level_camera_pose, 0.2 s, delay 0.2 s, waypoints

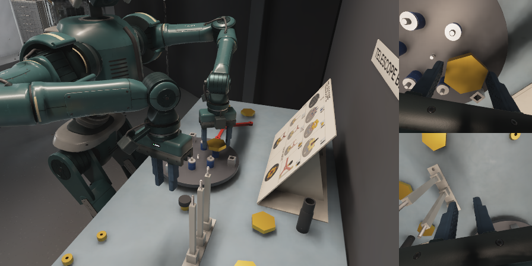R -69 401 482, 0 100 -2, -87 1 49, 26. L 61 495 797, 0 100 0, 98 0 20, 69. Base. Camera 1382, 1 50 87, 100 -1 0
R483600371500600498413501549026 L515624449500600500598500520069 B500500500

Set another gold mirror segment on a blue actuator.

R483600371500600499412501548026 L517616464500600500596499529078
